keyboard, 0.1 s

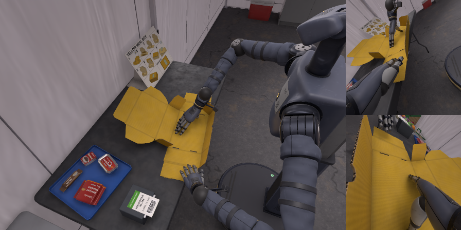R 84 1006 830, 1 100 2, -80 2 -61, 96, tips -21 -27 105, 26 141 101, 3 153 102, -12 144 99, -33 115 94. L 79 983 446, -1 100 6, 18 7 -98, 29, tips 55 -104 74, 27 -143 97, 4 -153 102, -18 -145 98, -40 -122 86. Base. Camera 1759, -2 73 68, 100 3 0

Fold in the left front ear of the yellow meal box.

L> d15 f2 s3 q1
